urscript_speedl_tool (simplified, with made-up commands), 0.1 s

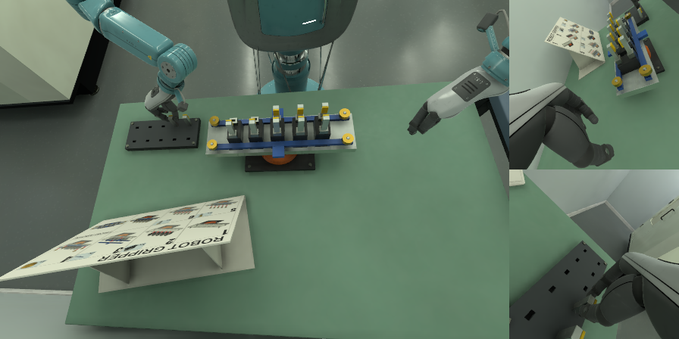R -339 618 424, 0 100 0, -100 0 1, 3, tips 15 34 125, 16 59 126, 6 44 74. L 298 505 283, 0 100 0, 88 0 48, 24, tips 16 -20 124, 15 -74 125, 6 -44 74. Base. Camera 678, -12 92 36, 99 13 0

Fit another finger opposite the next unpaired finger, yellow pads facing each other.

right: speedl(in_tool([0.000, 0.000, -0.042, 0.00, 0.00, 0.00]), a=5)
right: rq_move(255)
right: set_thumb([0.001, 0.040, -0.010])
right: set_index([0.011, -0.042, -0.010])
right: set_middle([0.000, 0.000, -0.010])
left: speedl(in_tool([0.000, 0.000, 0.000, 0.00, 0.00, 0.00]), a=5)
left: rq_move(191)
left: set_thumb([0.000, 0.000, 0.000])
left: set_index([0.000, 0.000, 0.000])
left: set_middle([0.000, 0.000, 0.000])
set_base([0.000, 0.000, 0.00])
